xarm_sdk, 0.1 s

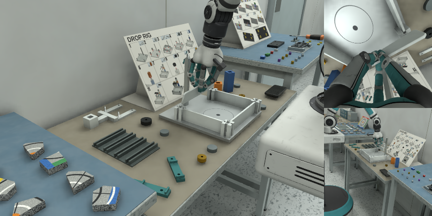R 503 -176 120, 17 0 -99, 98 -1 17, 8, tips 0 -6 148, 7 -2 151, 6 14 144, -6 13 144, -8 -2 147. Base. Camera 36 642 471, 56 -71 -42, -79 -62 0
arm.set_servo_cartesian([502.7, -175.6, 120.0, 170.1, 0.0, 89.2])
arm.set_gripper_position(42)
arm.move_thumb(0.0, -6.4, 147.5)
arm.move_index(7.2, -1.6, 150.7)
arm.move_middle(5.6, 13.6, 144.3)
arm.move_ring(-5.9, 13.5, 144.3)
arm.move_little(-8.4, -2.1, 146.9)
base.move(0.0, 0.0, 0.0)

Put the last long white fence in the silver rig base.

arm.set_servo_cartesian([503.3, -196.2, 119.1, 170.1, 0.2, 89.1])
arm.set_gripper_position(101)
arm.move_thumb(0.0, 21.2, 127.0)
arm.move_index(-34.7, 11.2, 116.3)
arm.move_middle(-9.1, -13.4, 121.3)
arm.move_ring(9.4, -13.3, 121.3)
arm.move_little(24.4, 8.0, 117.3)
